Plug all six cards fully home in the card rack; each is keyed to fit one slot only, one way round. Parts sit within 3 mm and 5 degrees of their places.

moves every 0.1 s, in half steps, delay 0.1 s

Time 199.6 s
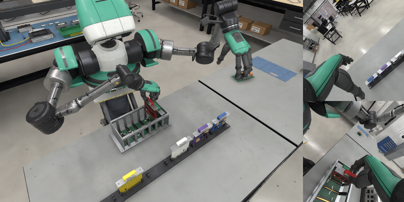C543 R495649413504600499584497554009t515535625i524559626m507559625r490543556l478541551e401625365 L574602406500600500457500590096t515512623i521394624m504394625r487393622l472396602e568623475

R498510499
R498508499502500497500
R500508500502500497500e488504500
R500510500503500495500e488504500
R499510502503500495500
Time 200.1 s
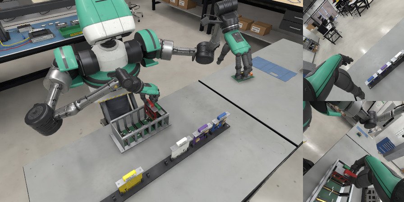C543 R495652412507600500584494554009t515535625i524559626m507559625r490543556l478541551e399627365 L574602405500600500457500590096t515512623i521394624m504394625r487393622l472396602e568623475

R497512501
R498510499502500497500
R498512499503500495500
R500512500
R500512500504500498500
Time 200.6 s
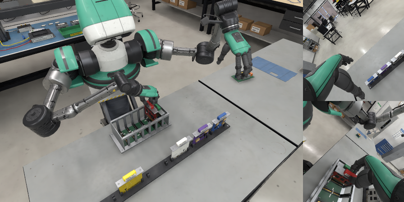C543 R495655413511599503583490554009t515535624i524559626m507559626r490543556l478541551e396630365 L574602406500600500457500590096t515512623i521394624m504394625r487393622l472396602e568623475

R500512500504500498500
R498514499502500497500
R498516499502500497500
R500518500
R500516500501500498500
